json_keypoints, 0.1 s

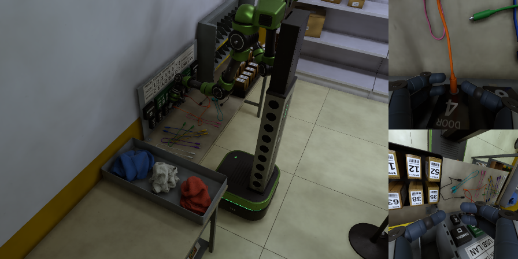R 301 -322 314, 10 46 -88, -24 87 43, 24, tips 0 -21 129, 12 20 131, -12 20 131. L 548 159 75, 11 -17 -98, 17 97 -15, 25, tips 0 22 129, 12 -20 131, -12 -20 130. Base. Camera -429 1687 1490, 35 -66 -67, -88 -48 1
{"right": {"points": [289.8, -377.9, 419.7, 306.8, -341.6, 304.4, 296.2, -303.2, 323.3], "thumb": [0.0, -21.1, 129.3], "index": [11.5, 19.9, 130.7], "middle": [-11.5, 20.3, 130.7]}, "left": {"points": [534.7, 178.8, 192.9, 552.1, 180.7, 72.1, 544.5, 137.1, 78.6], "thumb": [0.0, 21.7, 129.2], "index": [11.5, -20.4, 130.5], "middle": [-11.5, -19.9, 130.3]}, "base": [0.0, 0.0, 0.000]}

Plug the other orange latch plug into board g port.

{"right": {"points": [289.9, -377.8, 419.6, 306.8, -341.5, 304.4, 296.3, -303.2, 323.3], "thumb": [0.0, -20.7, 129.4], "index": [11.5, 19.8, 130.8], "middle": [-11.5, 20.4, 130.7]}, "left": {"points": [511.5, 180.3, 215.9, 530.8, 181.8, 95.4, 522.5, 138.3, 101.8], "thumb": [0.0, 22.2, 129.3], "index": [11.5, -20.1, 130.6], "middle": [-11.5, -19.8, 130.5]}}
